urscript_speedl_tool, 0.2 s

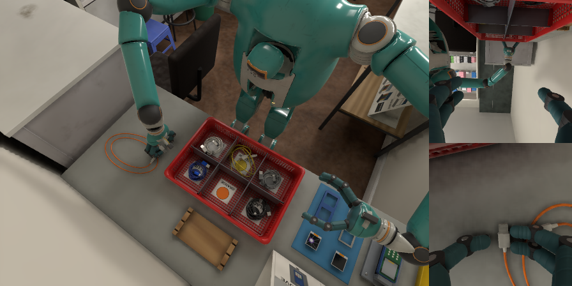R -215 798 377, -4 100 -4, -68 -6 -73, 24, tips 0 -21 129, 12 20 131, -12 20 130. L 273 602 138, -83 8 55, -55 0 -83, 110, tips 0 64 145, 12 -63 146, -12 -63 147. Base. Camera 1620, -1 89 45, 100 1 0

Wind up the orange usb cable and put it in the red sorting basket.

speedl(in_tool([0.003, -0.045, -0.004, 0.00, 0.00, 0.00]), a=5) # right
rq_move(206) # right
set_thumb([0.000, 0.000, 0.000]) # right
set_index([0.000, 0.000, 0.000]) # right
set_middle([0.000, 0.000, 0.000]) # right
speedl(in_tool([0.000, 0.000, 0.000, 0.00, 0.00, 0.00]), a=5) # left
rq_move(33) # left
set_thumb([0.000, 0.000, 0.000]) # left
set_index([0.000, 0.000, 0.000]) # left
set_middle([0.000, 0.000, 0.000]) # left
set_base([0.000, 0.000, 0.00])
